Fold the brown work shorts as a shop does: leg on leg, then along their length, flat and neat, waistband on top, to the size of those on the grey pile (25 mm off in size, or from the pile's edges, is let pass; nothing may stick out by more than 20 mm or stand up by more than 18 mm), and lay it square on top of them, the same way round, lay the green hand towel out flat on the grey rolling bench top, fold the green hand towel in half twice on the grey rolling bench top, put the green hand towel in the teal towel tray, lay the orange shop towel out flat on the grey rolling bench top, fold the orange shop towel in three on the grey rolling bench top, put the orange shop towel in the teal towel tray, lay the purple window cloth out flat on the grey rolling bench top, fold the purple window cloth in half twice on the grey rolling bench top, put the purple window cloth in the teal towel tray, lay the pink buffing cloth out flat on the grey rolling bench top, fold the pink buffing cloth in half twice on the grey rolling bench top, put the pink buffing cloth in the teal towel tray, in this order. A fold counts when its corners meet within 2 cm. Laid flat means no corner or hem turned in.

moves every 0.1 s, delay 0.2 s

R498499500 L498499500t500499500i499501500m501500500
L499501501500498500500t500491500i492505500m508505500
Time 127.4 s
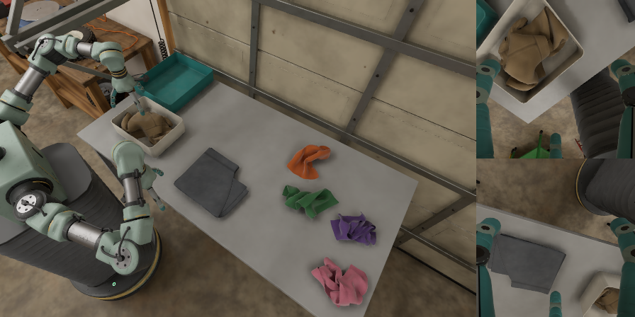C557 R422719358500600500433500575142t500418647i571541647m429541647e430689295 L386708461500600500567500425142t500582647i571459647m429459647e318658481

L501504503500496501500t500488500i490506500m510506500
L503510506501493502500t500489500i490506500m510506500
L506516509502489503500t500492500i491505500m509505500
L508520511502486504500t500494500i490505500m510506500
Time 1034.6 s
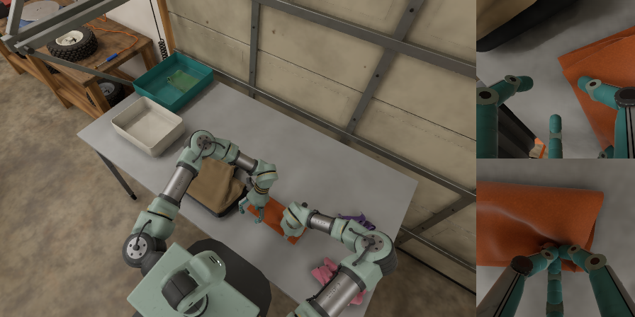C557 R557781343507599509542506409000t500496649i509507649m493502647e593683295 L517776362480594472554535577065t500540647i535480647m465479647e468685384

L496500502
L497500501500501499500
hold
hold
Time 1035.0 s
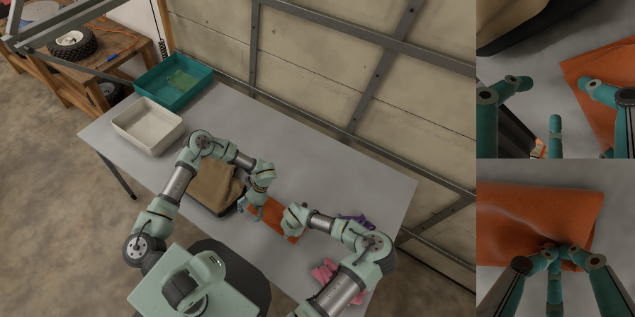C557 R557781343507599509542506409000t500496648i509507649m493502647e593683295 L516777364480594472554534577065t500540647i535480647m465479647e466685384

hold
R499500498499500501500
hold
R499499497499500501500
R499498496499500501500
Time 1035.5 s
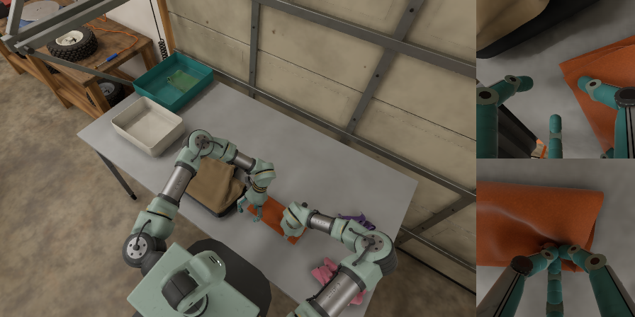C557 R557781343506599509542505409000t500496649i509507649m493502647e593683295 L516777364481594472555534576065t500540647i535480647m465479647e466685384

hold
R499498497499500501500
hold
R500498499499500500500
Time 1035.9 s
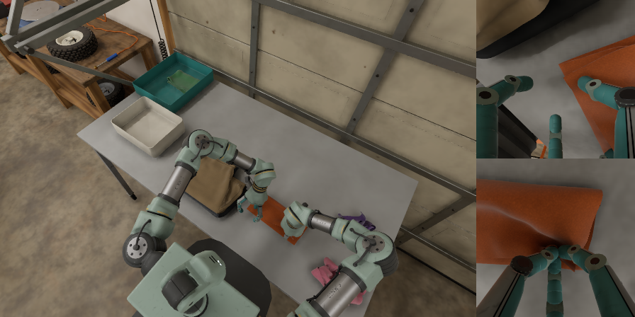C557 R557780343505600508542505409000t500496648i509507649m493502647e593683294 L516777364481594472555534576065t500540647i535480647m465479647e466685384

hold
hold
hold
R499498499t500509494i488491492m509497494
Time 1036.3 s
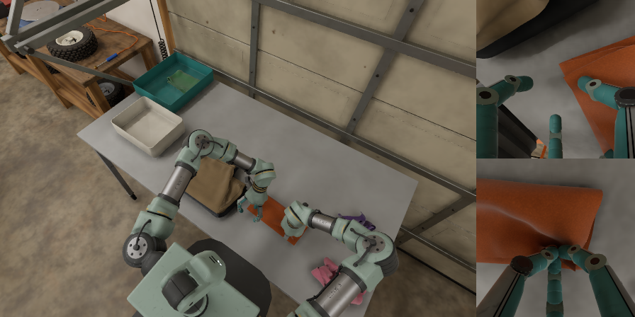C557 R557780342505600506542504409000t500496648i509507649m493502647e593683294 L516777364481594472555534576065t500540647i535480647m465479647e466685384

R498497499t500496498i499497496m499503498
R497495498499500501500t500479501i510504498m487509500
R497494498t500481500i515507499m483512501
R498493498499501501500t500481499i515508500
R498493499499500501500t500492498i509504500
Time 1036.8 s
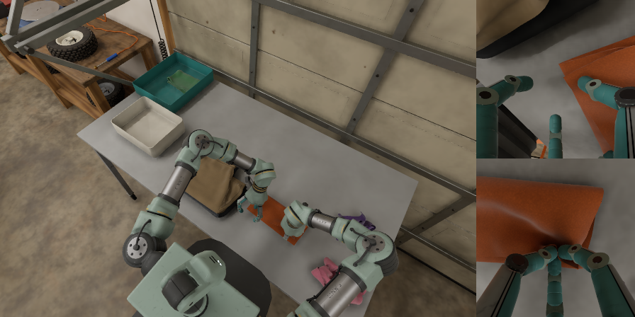C557 R556779342504600506542503409013t500485648i512508646m488506646e593682294 L516777364481594472555534576065t500540647i535480647m465479647e466685384

R499492499499500501500i503501500
R499492499
R499492498
R498493497499500500500
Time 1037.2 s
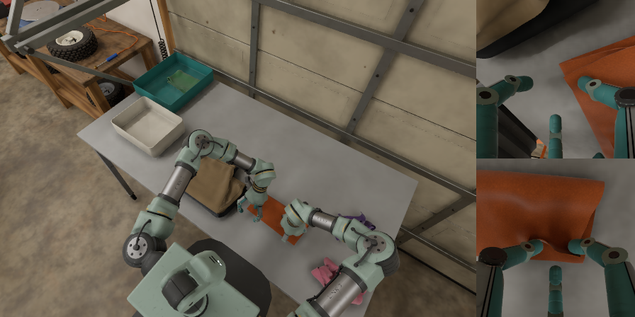C557 R556777342503600505542503409038t500473647i524513647m477513647e593681294 L516777364481594472555534576065t500540647i535480647m465479647e466685384

R499493497
R498493498
R498493499500500501500
R498493500
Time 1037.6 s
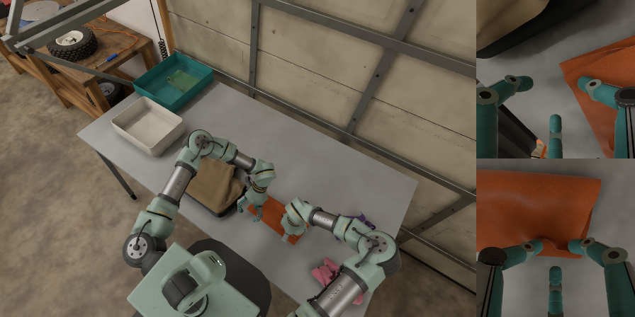C557 R556775341503600504542502409039t500473647i524513647m476514647e593680294 L516777364481594472555534576065t500540647i535480647m465479647e466685384

R499493500
R499493499
R499494499499500500500
R500496498
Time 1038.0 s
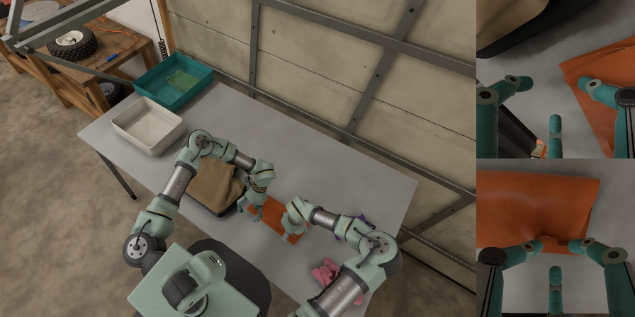C557 R555773342502600504542502409039t500473647i524513647m476514647e593678293 L516777364481594472555534576065t500540647i535480647m465479647e466685384

R500497499
hold
hold
hold
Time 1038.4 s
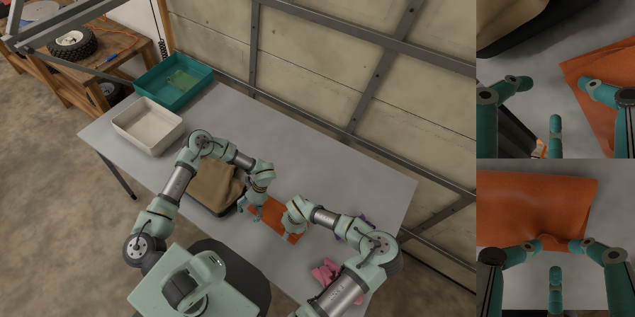C557 R555771342502600503542502409039t500473647i524513647m476514647e593678293 L516777364481594472555534576065t500540647i535480647m465479647e466685384

R500499500500500502500
R501499501500500504500
R503499503500500506500
R504499503501500508500
R504500503501500510500
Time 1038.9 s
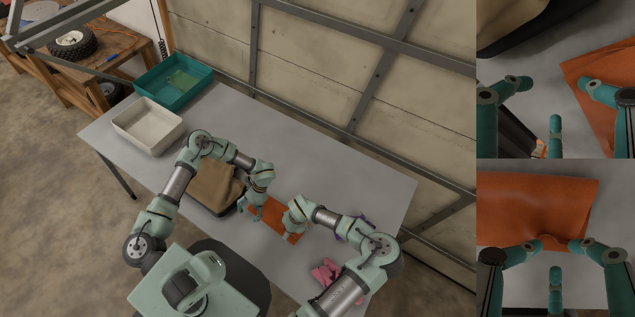C557 R556772342498600502542503409039t500473647i524513647m476514647e595679291 L516777364481594472555534576065t500540647i535480647m465479647e466685384

R504500503501500512500
R504501503500500512500
R504501503500500512500
R502502502501500512500
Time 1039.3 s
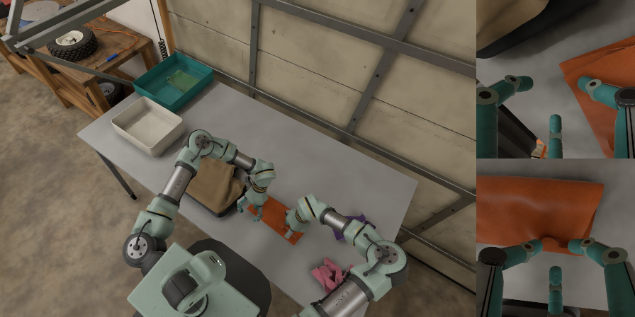C557 R557772344484599503541509409039t500473647i524513647m476514647e599684287 L516777364481594472555534576065t500540647i535480647m465479647e466685384

R501502502501500512500
R499504500
R499506500500500504500
R498508499
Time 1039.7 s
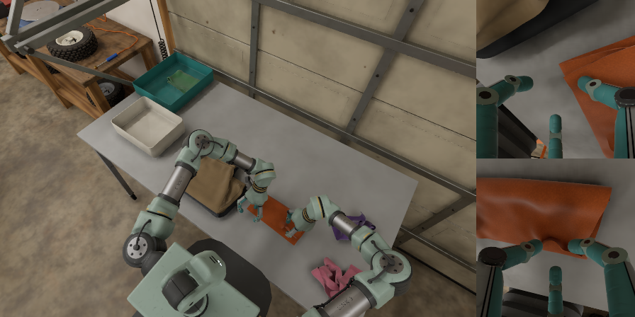C557 R558773345471596503539515409039t500473647i524513647m476514647e602690283 L516777364481594472555534576065t500540647i535480647m465479647e466685384

R499508499
R499508496
R498506494e500503500
R497504491
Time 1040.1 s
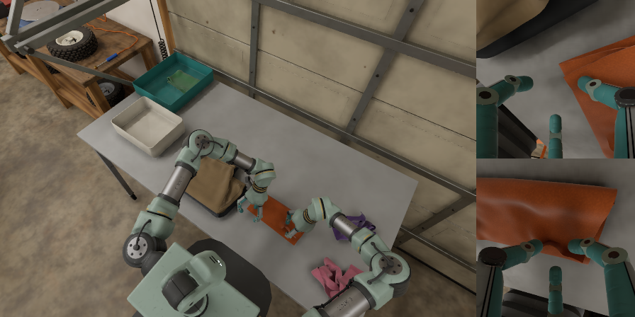C557 R557776344470595503539515409039t500473647i524513647m476514647e602692283 L516777364481594472555534576065t500540647i535480647m465479647e466685384

R496502490 L499498499
R495501490
R495502491
R496502494
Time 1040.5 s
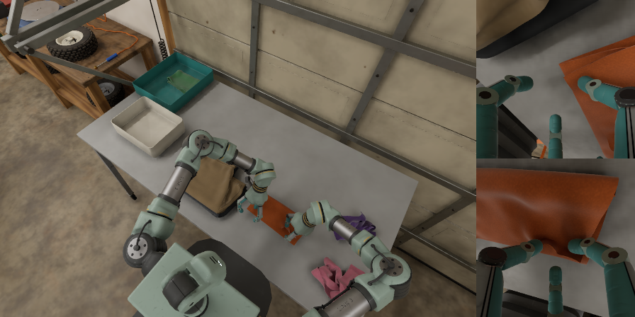C557 R556778341470595503539515409039t500473647i524513647m476514647e603692282 L516777364481594472555534576065t500540647i535480647m465479647e466685384

R497502496
R498500498
hold
hold
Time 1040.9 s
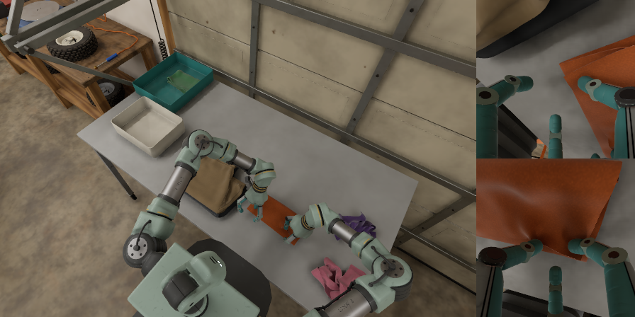C557 R556779340470595503539515409039t500473647i524513647m476514647e603693282 L516777364481594472555534576065t500540647i535480647m465479647e466685384

hold
L499500499
hold
L498501500
R499499499 L498501501
L497501502
L497500503
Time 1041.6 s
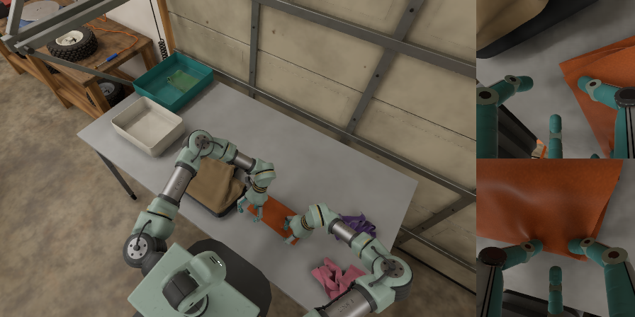C557 R556779340470595503539515409039t500473647i524513647m476514647e603693281 L516777364481594472555534576065t500540647i535480647m465479647e466686384

L497499503
L496498503
L496498503
L496499502
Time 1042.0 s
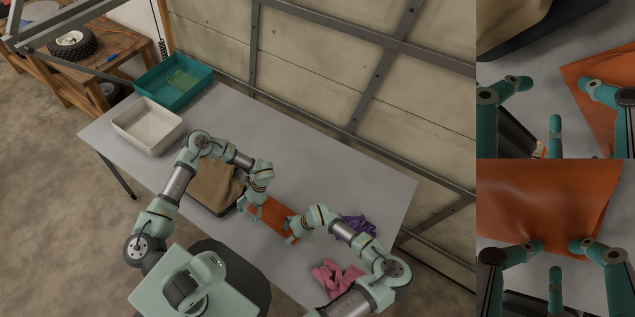C557 R556779340470595503539515409039t500473647i524513647m476514647e603693281 L515778365481594472555534576065t500540647i535480647m465479647e465686385

L496500502
L497500502
L497499501
L497498500
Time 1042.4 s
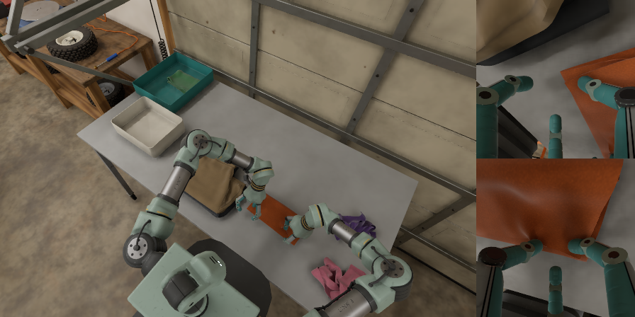C557 R556779340470595503539515409039t500473647i524513647m476514647e603693281 L514778366481594472555534576065t500540647i535480647m465479647e464686385

hold
hold
hold
L499498499
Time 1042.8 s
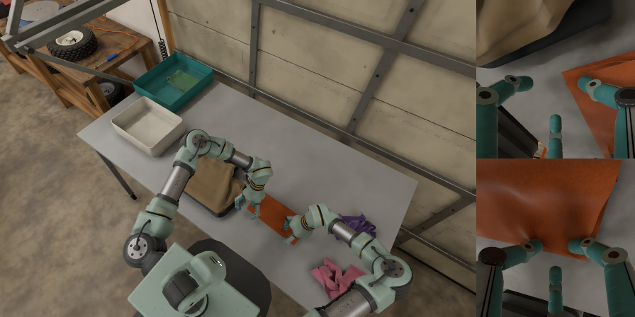C557 R556779340470595503539515409039t500473647i524513647m476514647e603693281 L513778366481594472555534576065t500540647i535480647m465479647e464686385

L499497499
L500496498
L501495497
L503495495
L504495494
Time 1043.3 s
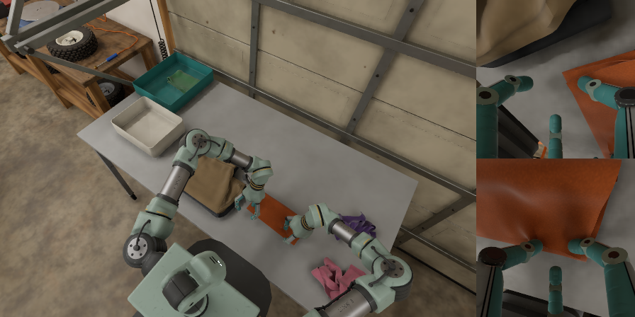C557 R556779340470595503539515409039t500473647i524513647m476514647e603693281 L513777366481594472555534576065t500540647i535480647m465479647e464685385

L505497493
L505499494
L505502495
L503503497
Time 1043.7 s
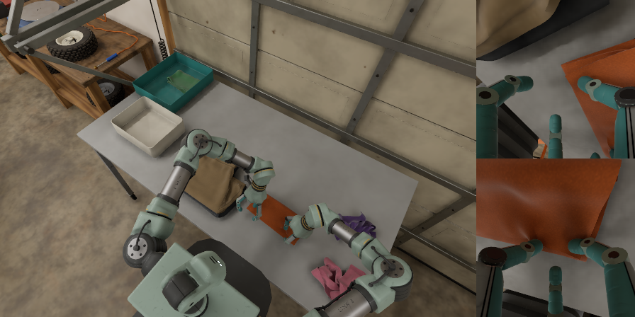C557 R556779340470595503539515409039t500473647i524513647m476514647e603693281 L515776364481594472555534576065t500540647i535480647m465479647e465685385

L502503498
L501502499
L500501499
hold
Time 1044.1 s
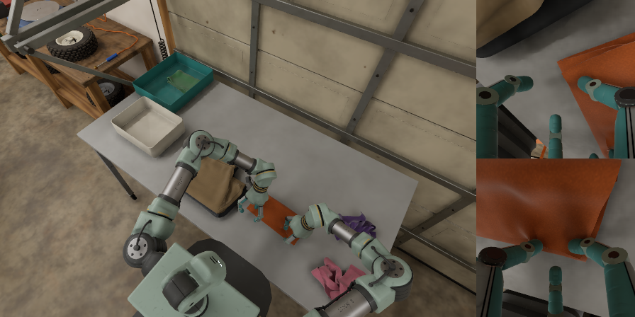C557 R556779340470595503539515409039t500473647i524513647m476514647e603693281 L516777364481594472555534576065t500540647i535480647m465479647e467686384

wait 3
R499499499 L499499499
R499500499 L499500498
hold
R499500499 L498501498
R499500499
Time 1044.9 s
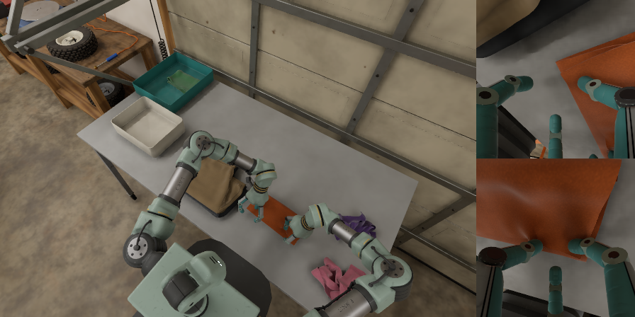C557 R555779340470595503539515409039t500473647i524513647m476514647e603693281 L517778363481594472555534576065t500540647i535480647m465479647e467686384

R498500499
R498500500 L499500499
R498500500i500501500
Lt500501500
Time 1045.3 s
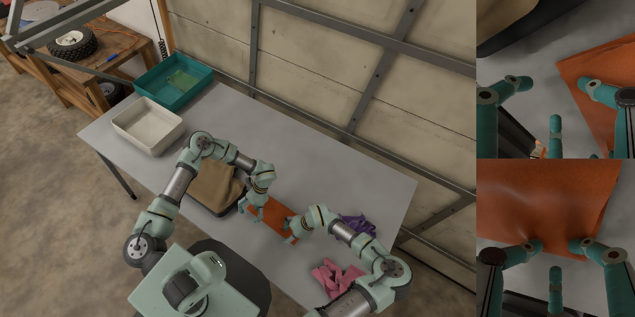C557 R555780340470595503539515409039t500473647i523513647m476514647e603693282 L516778363481594472555534576065t500540647i535480647m465479647e467687384

R499500499
hold
Ri501501501
Ri502501501
hold
Lt500502500
L498500500
R499499498
R500499498i503502501 L497500501
R500500497 L497499502
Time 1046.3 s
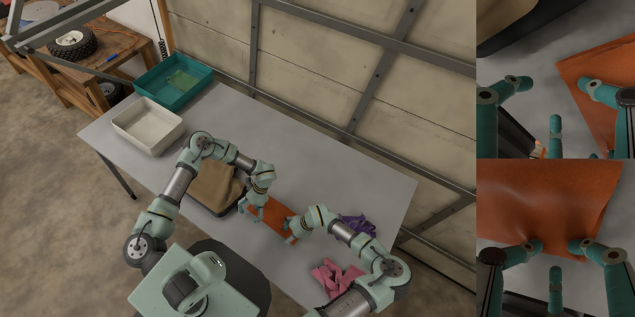C557 R555780340470595503539515409038t500473647i523513646m476514647e603693282 L516778363481594472555534576065t500540646i535480647m465479647e467687384

R500500497 L496500502
R500500497 L496500502
R500500497 L496500502t500502501
R500500497i503504502
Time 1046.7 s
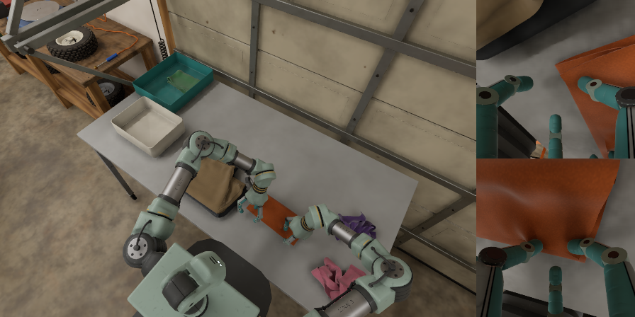C557 R555780339470595503539515409038t500473647i523512646m476514647e604693281 L516778364481594472555534576065t500540646i535480647m465479647e466687385

R500500497 L497500502
R500500497 L496500502
R500500497i503505502 L496500502500499501500
R500500497i504506502 L496500502t500503501
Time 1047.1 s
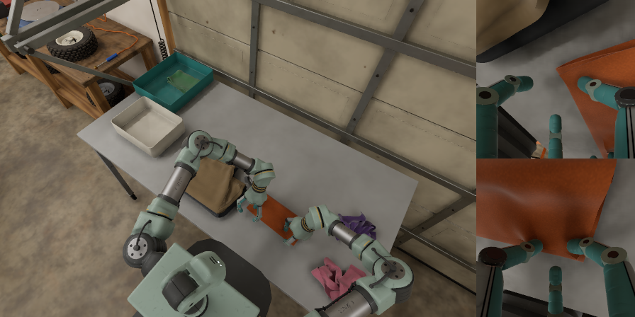C557 R556780338470595503539516409038t500473647i523512646m476514647e604693280 L515778365481594472555534576065t500540647i535480647m465479647e465687385

R500500497 L497500502
hold
R500500498i504507502 Lt500504500
Ri505507502
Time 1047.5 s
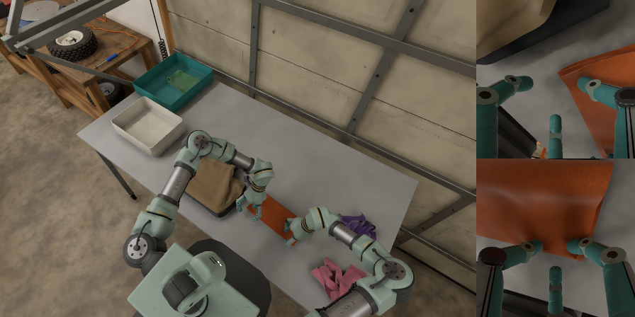C557 R556780338470595503539516409038t500473647i523511646m476514647e604693280 L514778365481594472555534576065t500540647i535480647m465479647e465686385

Ri505508502
L498500500
Ri505508502
R500498498 L498498500
R500495498 L499495500t500503501
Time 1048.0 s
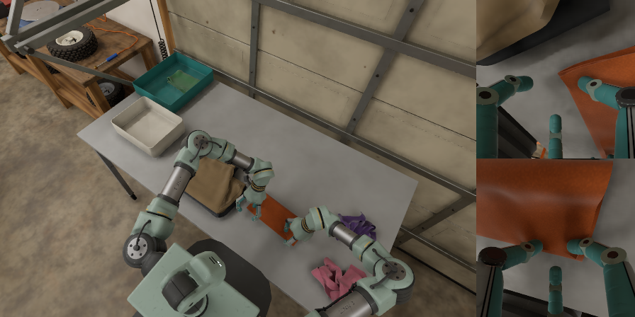C557 R556780338470595503539516409038t500473647i523513646m476514647e604693280 L514778365481594472555534576065t500541646i535480647m465479647e465686385

R500490498i506508502 L499491499
R499485498i505505501 L501486498
R498480499499503498500i502501500 L501481496502500499500t500499500
R496477500498508495500i497495499 L502478496505500497500t500497499
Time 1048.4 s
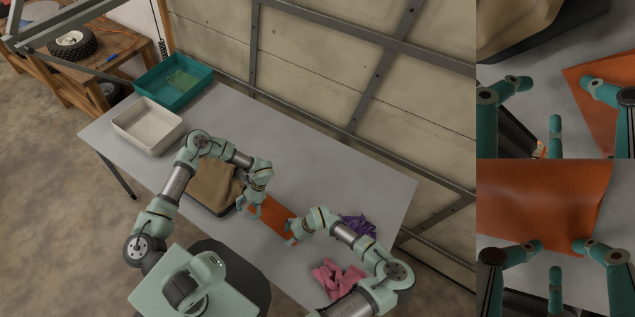C557 R556778337470595503539515409043t500473647i527519648m476514647e604692279 L514777366480594472554534577067t500543647i535480647m465479647e465686385

R494477501497513491500i496494499 L503477495507500495500
R493478501496515490500i496495499 L505477496508500494500
R493480502496514490500 L506479495508500494500
R494482503496513491500 L507482495508500495500
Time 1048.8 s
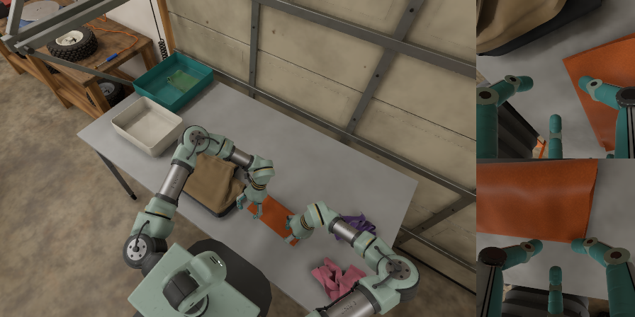C557 R555770338479598504528510404040t500473647i525515647m476514647e602683281 L516768364485597479556526579066t500541646i535480647m465479647e463678384

R494484503496511492500 L508486495506500496500
R494487502497509494500 L507490495505500497500
R495492501498506496500 L504493496503500498500
R497496500 L501496497
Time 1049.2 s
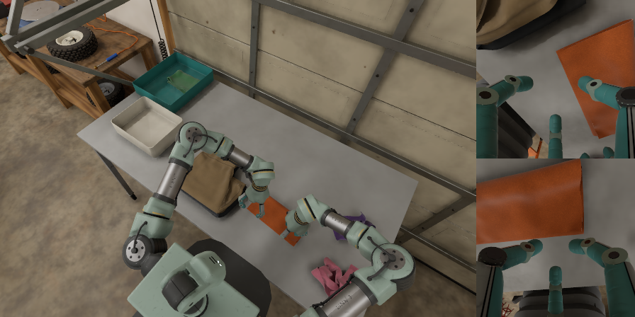C557 R553764339488599501515503401039t500473647i524514647m476514647e598678285 L519764363490599487557517581065t500541646i535480647m465479647e462673383

hold
hold
R499500499499502500500t500496500i503502500m497502500 Lt500497500i498502500m503502499
R497501499498505500500t500490500i509505500m491505500 L499500500501501499500i496503499m505503499
R495502499496510499500 Li498501500m502502499
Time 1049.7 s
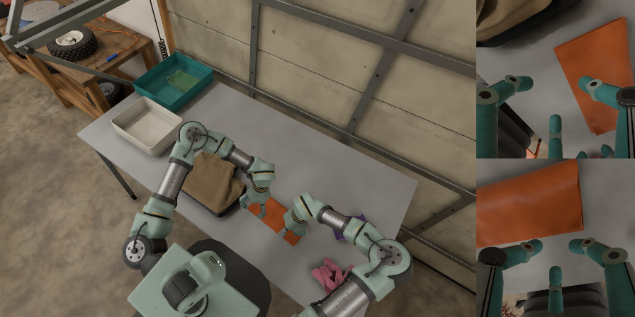C557 R553763339491600501511502401039t500473647i524514647m476514647e596675287 L519763363491599489557515581065t500541646i535480647m465479647e463672382

R494502500494513499500 L498501501502502498500t500497499i496502499m504502499
R493503500493516499500 L498501501502502498500t500499500i500500501m499500500
R493505501493517500500 L498502502502502498500
R493505500493518500500 L499503502502502498500t500501501
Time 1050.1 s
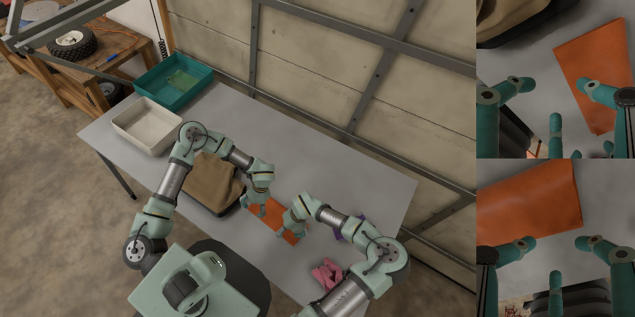C557 R551764339491600496499496400058t500463647i532519647m468518647e594676290 L519763363492599490559512580057t500537646i531482646m469482646e462672382

R492505501492518500500 L499503502502502498500
R491504500492518500500 L500503502502502498500
R491504500492518499500 L500503502502502498500
R492504499492518499500 L499504502502502498500
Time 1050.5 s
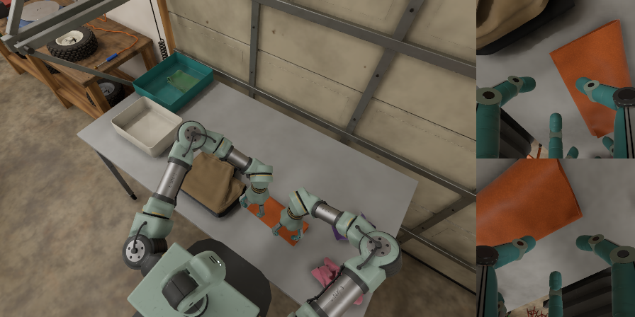C557 R549766339490599490479488403059t500463647i533519647m467519647e593678293 L519764364494600492561509579059t500538647i532481647m468482646e462672383

R493504499492518499500 L499504501502502498500
R494505499493517500500e494507509 L499503501502502498500
R494504499494515500500 L499502501502502499500
R495504499495512500500 L499501500501502499500
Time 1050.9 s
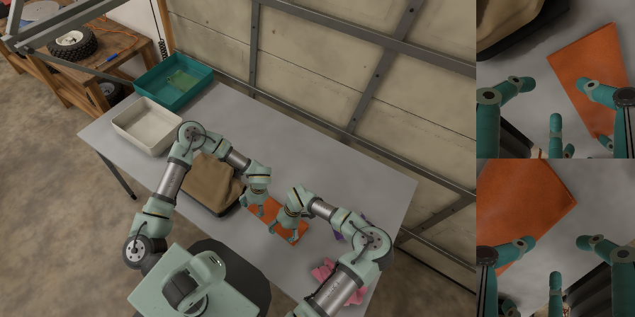C557 R546768339487597481455477414059t500463647i533519647m467519647e590681298 L519766366497600495563506577059t500538647i532481647m467482646e461673383

R495502499496509500500 L499500500501501499500
R497501499498506500500 L499500500
hold
hold
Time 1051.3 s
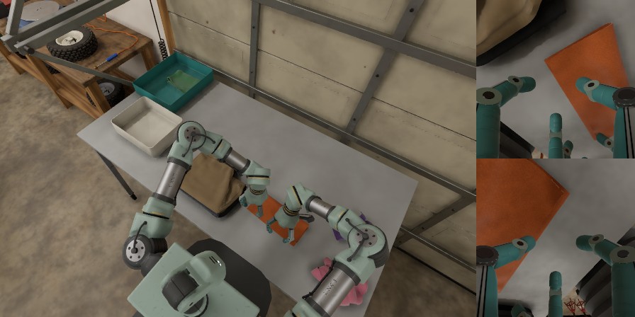C557 R544770339484596477443472423059t500463647i533519647m467519647e588683299 L519767366498600497565504576059t500538647i532481647m467482646e461673383

hold
R500501499
R499503499
R499506499
R498509499
